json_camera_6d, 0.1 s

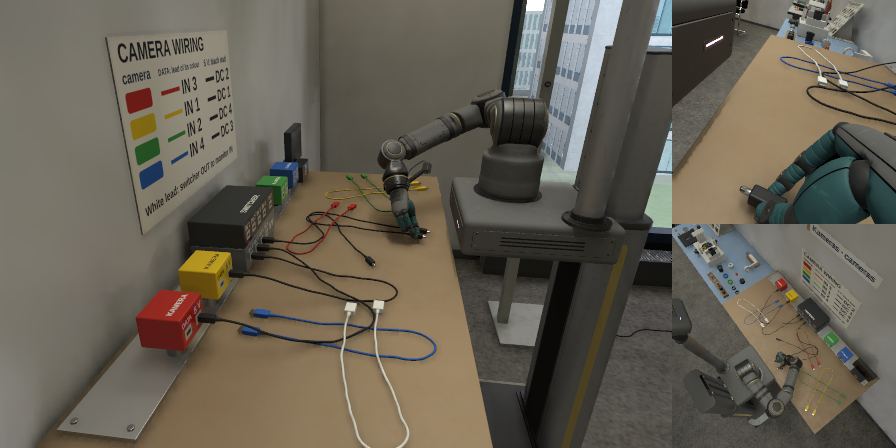R 192 23 1116, 45 88 16, -42 36 -83, 1, tips 14 28 104, 14 46 105, 6 37 56. Base. Camera 495, 1 -91 -41
{"arm": {"position": [0.192, 0.023, 1.116], "rotation": [0.792, -0.305, -0.529, -0.417, 0.363, -0.833], "gripper": 0.001, "thumb": [0.014, 0.028, 0.104], "index": [0.014, 0.046, 0.105], "middle": [0.006, 0.037, 0.056]}, "base": [0.000, 0.000, 0.000]}

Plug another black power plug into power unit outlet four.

{"arm": {"position": [0.174, 0.006, 1.099], "rotation": [0.750, -0.272, -0.603, -0.510, 0.343, -0.789], "gripper": 0.000, "thumb": [0.014, 0.040, 0.100], "index": [0.016, 0.035, 0.100], "middle": [0.006, 0.037, 0.054]}, "base": [0.000, 0.000, 0.000]}
